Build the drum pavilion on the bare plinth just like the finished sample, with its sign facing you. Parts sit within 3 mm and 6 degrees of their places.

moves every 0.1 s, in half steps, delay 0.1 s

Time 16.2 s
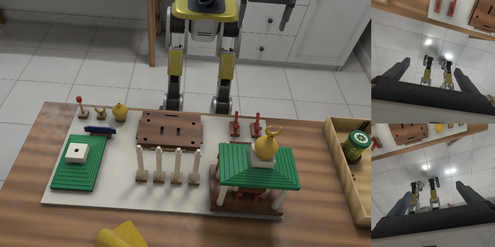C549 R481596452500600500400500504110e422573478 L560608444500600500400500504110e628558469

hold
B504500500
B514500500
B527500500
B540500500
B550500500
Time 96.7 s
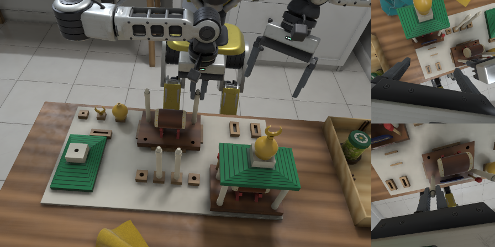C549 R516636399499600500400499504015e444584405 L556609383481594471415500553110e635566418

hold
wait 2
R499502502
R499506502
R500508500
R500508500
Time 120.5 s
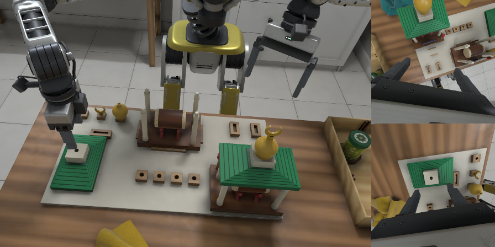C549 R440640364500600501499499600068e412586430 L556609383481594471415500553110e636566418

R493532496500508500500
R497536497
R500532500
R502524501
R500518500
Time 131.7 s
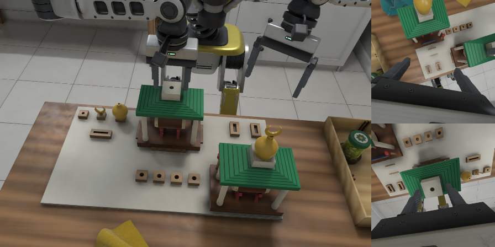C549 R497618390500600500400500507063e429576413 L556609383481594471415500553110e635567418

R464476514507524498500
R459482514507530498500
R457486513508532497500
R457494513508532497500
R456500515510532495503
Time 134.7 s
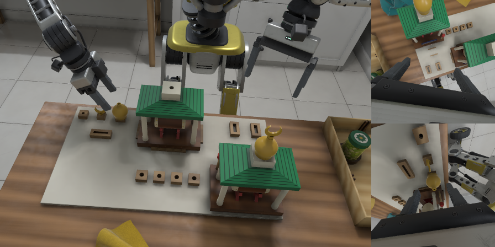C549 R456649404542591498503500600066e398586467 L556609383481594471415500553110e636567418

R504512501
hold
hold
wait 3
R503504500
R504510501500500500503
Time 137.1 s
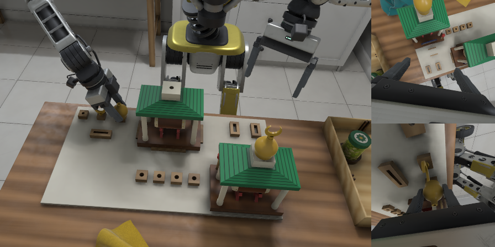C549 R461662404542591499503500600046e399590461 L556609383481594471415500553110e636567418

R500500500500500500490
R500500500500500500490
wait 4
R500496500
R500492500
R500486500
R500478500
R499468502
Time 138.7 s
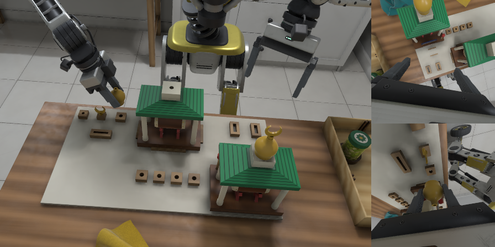C549 R461643404542591498504500600046e398586466 L556609383481594471415500553110e636567418

R497416500
R498416499
R503418497
R505420497
R514426493e504484471 Le500502500
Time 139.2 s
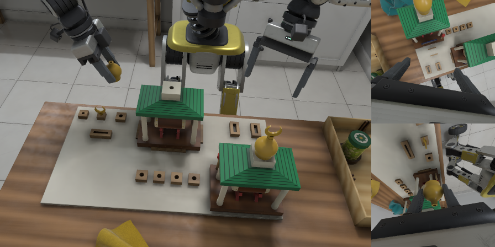C549 R461620404542591498504500600046e399583464 L556609383481594471415500553110e636567418

R523432488
R538442483
R551456481
R561472478
R569484475
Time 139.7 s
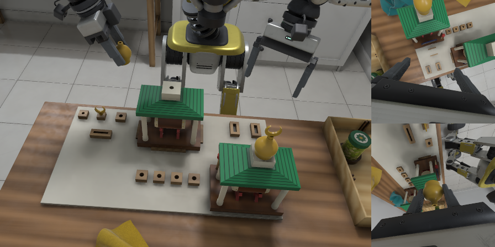C549 R472606400542591499503500600046e402579450 L556609383481594471415500553110e635567418

R574492472
R576498470e535484432
R574500472
R572500475
R561506481
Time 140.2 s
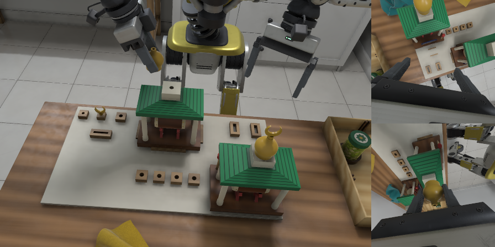C549 R493605392542591499503500600046e412576431 L556609383481594471415500553110e635567418

R547512485
R528516492
R512520495
R504520498
R500518500
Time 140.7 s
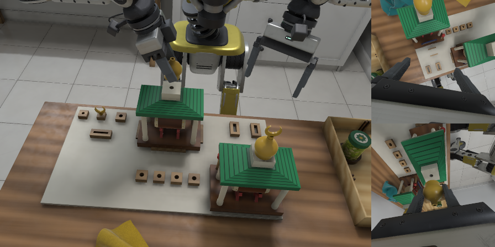C549 R500609390542591499503500600046e416577426 L556609383481594471415500553110e635567418

R500514500
R500510500
R500508500
hold
R498502499
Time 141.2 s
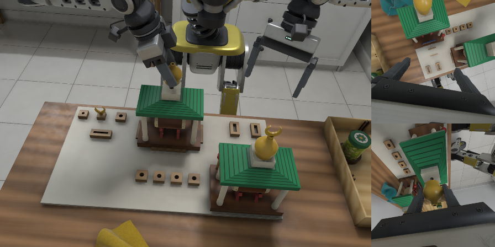C549 R500612390542591499503500600046e415578426 L556609383481594471415500553110e635567418

hold
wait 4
R502502501
R502506501
R499508502
R499508502
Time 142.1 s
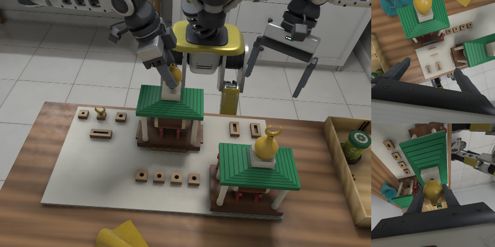C549 R500613390542591499503500600046e415578426 L556609383481594471415500553110e635567418

R500508500
R500506500
R500506500
R500506500
R500504500
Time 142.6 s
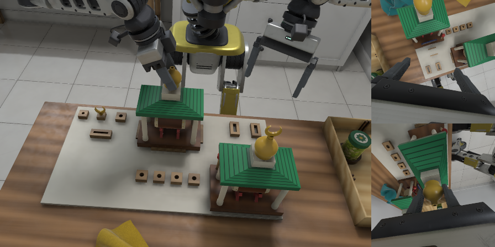C549 R500615390542591499504500600046e415579426 L556609383481594471415500553110e635567418

hold
hold
R500502500
R500504500
R500506500
R500506500
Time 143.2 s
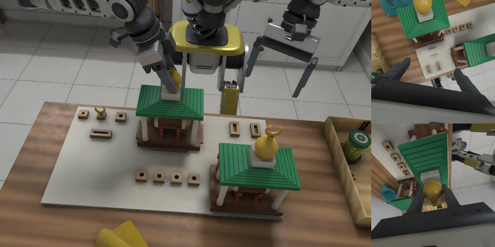C549 R500616390542591498503500600046e415580426 L556609383481594471415500553110e635567418

R502506501
R502506501
R500506500
hold
R500502500
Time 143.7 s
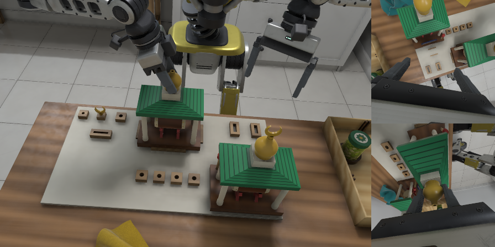C549 R500617390542591499503500600046e415580426 L556609383481594471415500553110e635567418

hold
hold
R500502500500500500514
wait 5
R499496502
R497490500
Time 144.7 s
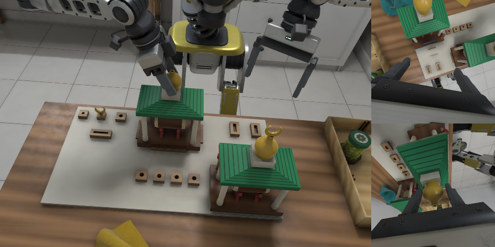C549 R500618390542591499503500600060e415580427 L556609383481594471415500553110e635567418

R493482499
R490474499
R487468500
R484466500500500500503e495480509
R479468503
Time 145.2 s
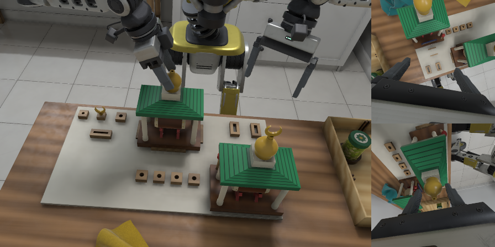C549 R497611390542591499503500600062e414577428 L556609383481594471415500553110e635567418

R471472506500500500491
R455482509
R441488513500500500484
R431496519
R424504521500500500494
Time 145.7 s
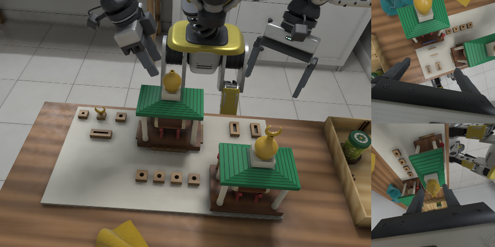C549 R485606393543590498504500600047e407577439 L556609383481594471415500553110e636567418

R421518522
R419530520502500501495
R421542519
R422550520502500501494
R422552523
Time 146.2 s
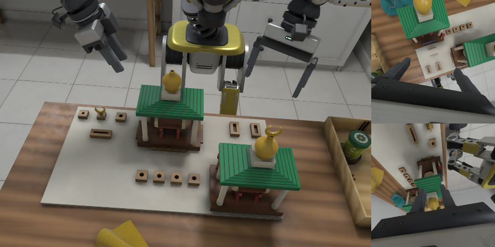C549 R464613398542591498504500600029e400582458 L556609383481594471415500553110e636567418

R422552523500500500496
R425554523
R433558519
R450562512
R465564507499500502497
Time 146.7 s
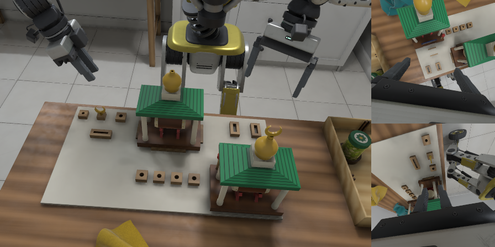C549 R444628404543590499504500600026e398583474 L556609383481594471415500553110e636567418

R475566505
R482568503
R490560499
R497550497
R504540498
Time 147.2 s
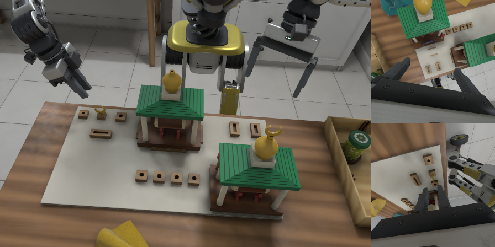C549 R439646405542591498503500600023e398584475 L556609383481594471415500553110e636567418

R510534501
R511526499
R511520499
R506512500
R504508501
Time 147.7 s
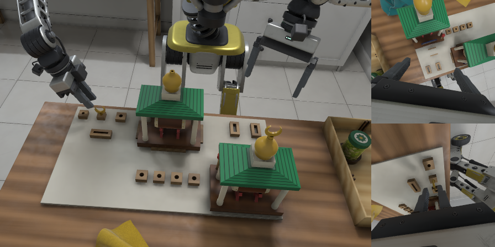C549 R441654405542591498504500600023e398585473 L556609383481594471415500553110e635567418

R502504501
hold
hold
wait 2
R500502500500500500503
R503504500
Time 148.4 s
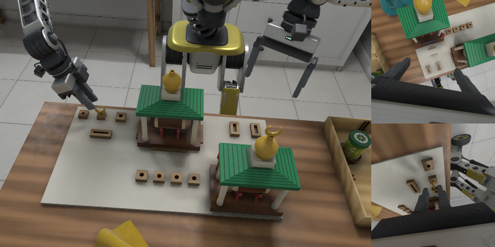C549 R441654405542591498504501600023e398585472 L556609383481594471415500553110e635567418

R506510500500500500495
R507514501500500500493
R509516502
R507514501
R506514500
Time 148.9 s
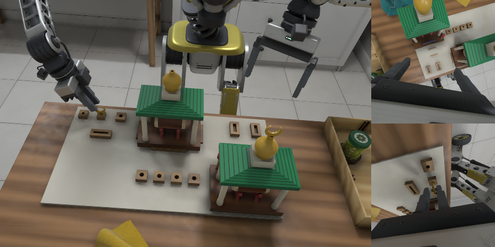C549 R443657405542591498504500600019e398585471 L556609383481594471415500553110e635567418

R506516500
R506516500
R506514500500500500497
R506510500
R503508500
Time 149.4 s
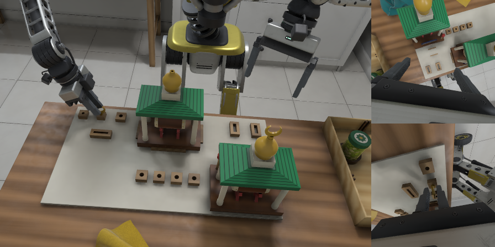C549 R445661405542591498503500600016e398586469 L556609383481594471415500553110e636567418

hold
hold
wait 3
R500500500500500500484
hold
hold
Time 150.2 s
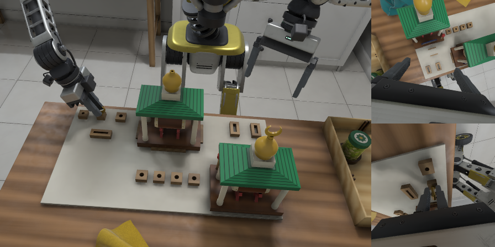C549 R445662405542591498503500600003e398587469 L556609383481594471415500553110e635567418

hold
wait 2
R500498500
R500494500
R500486500
R502480501
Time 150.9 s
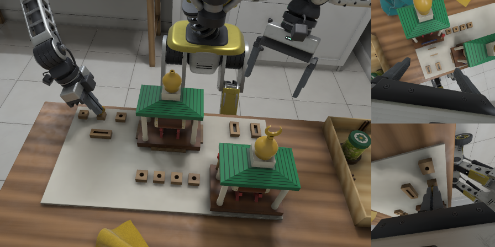C549 R445661405542591498504501600004e398586470 L556609383481594471415500553110e635567418

R502472501
R501460498
R501444498
R503432497
R503420497
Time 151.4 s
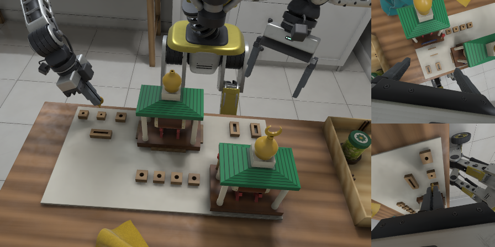C549 R445648405542591498504501600004e398584472 L556609383481594471415500553110e635567418

R503412497
R501412498
R503414497
R510414495
R519416493
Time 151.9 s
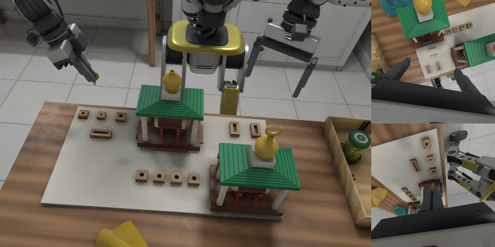C549 R446624404542591498504501600004e398583472 L556609383481594471415500553110e635567418

R532420491
R544424488e505488449 Le500502500
R553428488
R559432487
R563442485
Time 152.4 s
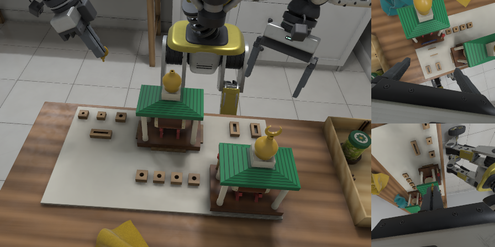C549 R459603401542591498503500600004e400580458 L556609383481594471415500553110e635567418

R565448482501500498500
R570462483e522476437
R574474482
R576484479
R578490477
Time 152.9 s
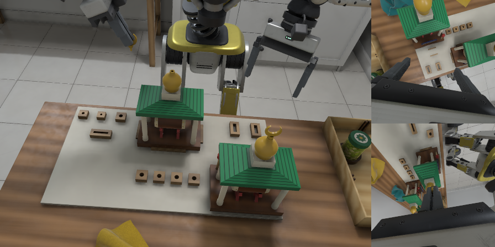C549 R478593396542591499503500600004e407574440 L556609383481594471415500553110e636567418

R578494480e537478445
R575498483
R563502485
R546510487
R528516492
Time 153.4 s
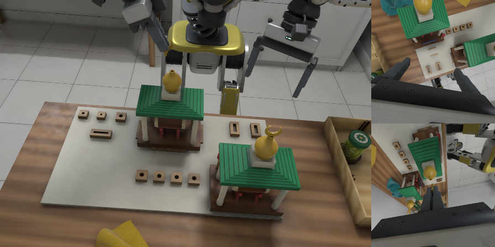C549 R496593391542591499503500600004e416570427 L556609383481594471415500553110e635567418

R514518496
R506520500
R501520498
R500516500
R500510500
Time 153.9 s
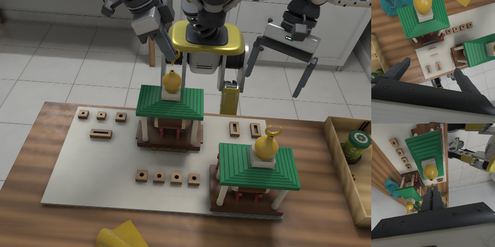C549 R498598390542591499503500600004e416572426 L556609383481594471415500553110e635567418

R500506500
R500504500
hold
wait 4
R498502499
R500504497
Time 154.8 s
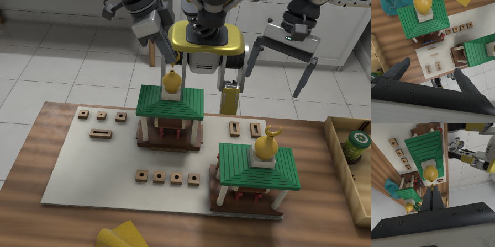C549 R498599390542591499503500600004e416573426 L556609383481594471415500553110e636567418

R500506497
R498508499
R498506499
R498504499
hold
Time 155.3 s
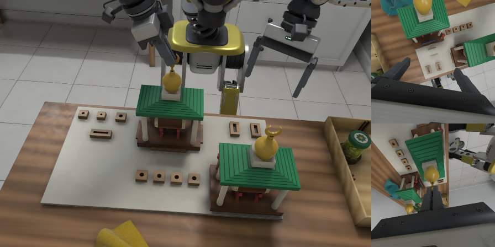C549 R498601390542591499503500600004e416573426 L556609383481594471415500553110e635567418

hold
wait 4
R500502500
R500504500
R502506501
R503506500
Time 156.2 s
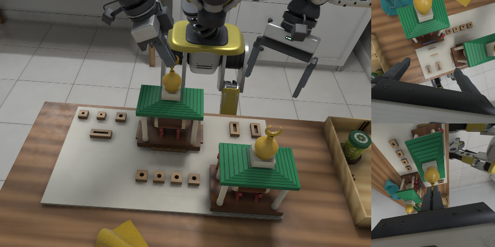C549 R498602390542591499503500600004e416574426 L556609383481594471415500553110e635567418

hold
R500504500
hold
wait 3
R500502500
hold
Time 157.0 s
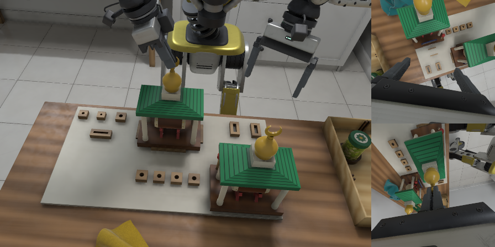C549 R498603390542591499503500600004e416574426 L556609383481594471415500553110e635567418

R502504501
R502506501
R500508500
R498506499
R499504502
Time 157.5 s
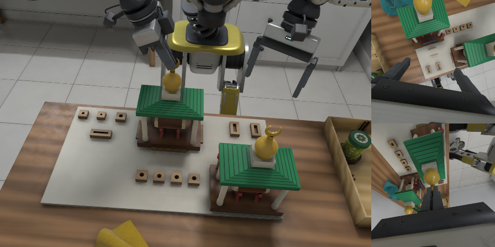C549 R498604390542591499503500600004e416575426 L556609383481594471415500553110e635567418

R499504502
hold
hold
hold
R500502500500500500520
hold
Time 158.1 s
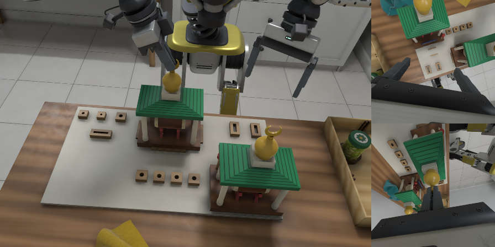C549 R498604390543590498504500600004e415575427 L556609383481594471415500553110e636567418

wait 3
R500500500
hold
hold
R499496502
R497492500
R493486499
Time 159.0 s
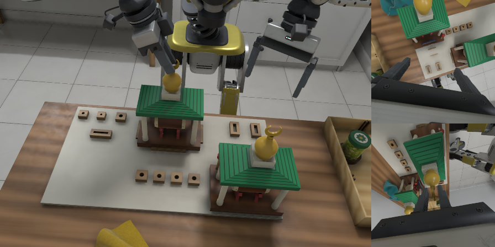C549 R498604390543590499504500600024e415575427 L556609383481594471415500553110e635567418

R490480499
R487476500
R486472501502500501505
R486470501
R483470501500500500509
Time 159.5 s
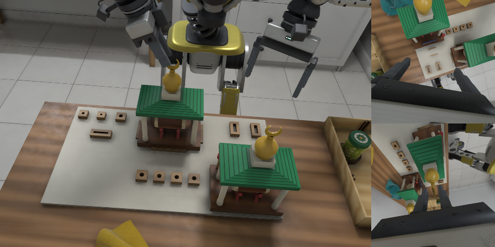C549 R495598390542591499504500600029e415573428 L556609383481594471415500553110e635567418

R480470501
R477468502500500500523
R476468503
R472468505499500502525e491486516
R469468505
